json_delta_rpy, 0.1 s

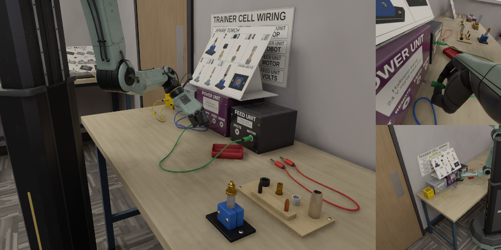R 353 362 40, 36 27 -89, 53 -85 -3, 2, tips 23 41 129, 24 70 131, 8 54 76, -13 52 67. Base. Camera 424 -795 430, -11 94 -32, 99 11 -1

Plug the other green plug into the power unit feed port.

{"arm": {"position": {"x": 2.5, "y": 1.5, "z": -0.1}, "grip": 0.00}}
